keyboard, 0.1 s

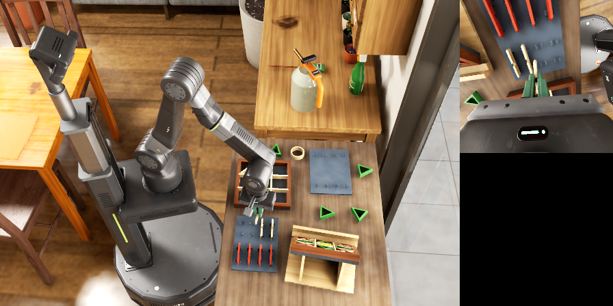R 13 1450 842, 0 100 0, -96 0 28, 5. Base. Camera 2343, -5 79 61, 100 6 0

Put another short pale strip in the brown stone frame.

> d10 f1 w12 e4 x5
